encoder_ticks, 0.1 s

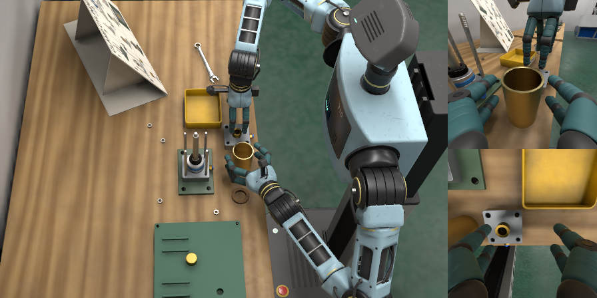R joints 88 60 -100 135 -100 82 -14, 332 -174 76, 0 0 -100, 0 -100 0, 92, tips 18 -54 131, 19 54 131, -19 54 131, -19 -54 131. L joints -2 47 -52 130 -136 13 -110, 323 -35 64, 39 -89 -24, -91 -40 0, 76, tips 18 46 131, 19 -46 131, -19 -46 131, -19 46 131. Torso joints 745. Base. Camera 497 816 1447, -7 -54 -84, -100 6 5
3049,2731,906,3590,915,2983,1893,92,18,-54,131,19,54,131,-19,54,131,-19,-54,131,2027,2588,1457,3526,504,2196,801,76,18,46,131,19,-46,131,-19,-46,131,-19,46,131,745,0,0,2048

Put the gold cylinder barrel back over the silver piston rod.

3049,2731,906,3590,915,2983,1893,92,18,-54,131,19,54,131,-19,54,131,-19,-54,131,2027,2588,1457,3526,504,2196,800,53,18,35,131,19,-33,131,-19,-34,131,-19,34,131,745,0,0,2048
